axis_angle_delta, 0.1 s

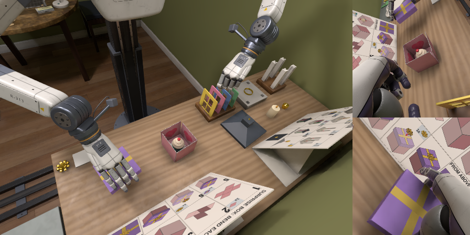R 524 -268 117, -3 -1 -100, 95 30 -3, 96, tips 15 0 124, 26 138 104, 4 122 123, -16 137 106, -34 114 95. L 471 206 220, 0 0 -100, -26 97 0, 15, tips 17 -25 106, 17 -68 108, 6 -44 74, -10 -40 66, -22 -39 60. Camera 796 -249 687, -48 36 -80, 50 86 8

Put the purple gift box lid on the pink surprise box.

right position: -0.2 3.4 0.9; rotation: -0.20 -0.59 -0.79 1.1; thumb: 0.0 0.3 0.1; index: 0.0 0.0 0.0; middle: 0.0 -0.4 0.1; ring: 0.0 0.0 0.0; little: 0.0 0.1 -0.1
left position: 0.0 0.0 0.0; gripper: 1.6; thumb: 0.0 0.0 0.0; index: 0.0 0.0 0.0; middle: 0.0 0.0 0.0; ring: 0.0 -0.1 0.0; little: 0.1 0.0 0.0
